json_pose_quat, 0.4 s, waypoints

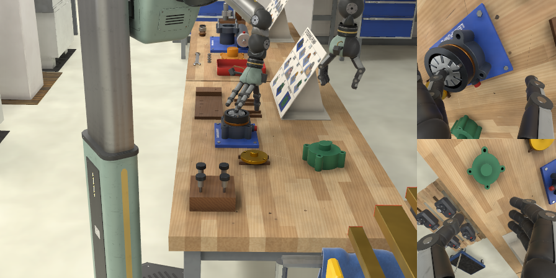R 550 -293 258, -4 0 -100, -56 83 3, 75, tips 0 -47 145, 23 45 146, 0 45 147, -23 45 147. L 419 19 88, -24 -12 -96, 87 41 -27, 126, tips 0 76 144, 23 -103 129, 0 -74 147, -23 -102 129. Base. Camera -657 -1524 806, 47 78 -41, 86 -51 1
{"right": {"position": [0.550, -0.293, 0.258], "rotation": [0.020, 0.291, -0.956, -0.009], "gripper": 0.075, "thumb": [0.000, -0.047, 0.145], "index": [0.023, 0.045, 0.146], "middle": [0.000, 0.045, 0.147], "ring": [-0.023, 0.045, 0.147]}, "left": {"position": [0.419, 0.019, 0.088], "rotation": [0.073, -0.529, -0.837, 0.116], "gripper": 0.126, "thumb": [0.000, 0.076, 0.144], "index": [0.023, -0.103, 0.129], "middle": [0.000, -0.074, 0.147], "ring": [-0.023, -0.102, 0.129]}, "base": [0.000, 0.000, 0.000]}

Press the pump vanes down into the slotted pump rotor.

{"right": {"position": [0.550, -0.292, 0.258], "rotation": [0.015, 0.291, -0.957, -0.008], "gripper": 0.074, "index": [0.023, 0.046, 0.146], "middle": [0.000, 0.046, 0.147], "ring": [-0.023, 0.046, 0.147]}, "left": {"position": [0.420, 0.019, 0.086], "rotation": [0.072, -0.529, -0.838, 0.116], "thumb": [0.000, 0.076, 0.145]}}
